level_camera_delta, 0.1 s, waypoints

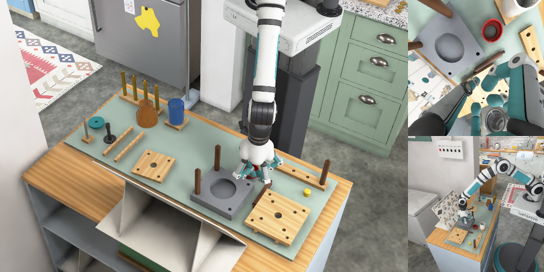R 168 1197 1029, 0 100 0, 85 0 -53, 20, tips 0 0 147, 26 -9 108, 16 22 108, -16 22 108, -25 -8 109. Base. Camera 1333, 1 71 70, 100 -2 0

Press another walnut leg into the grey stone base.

R521507518500491500501i500500500m501500500r500500500l499500500 B500500500
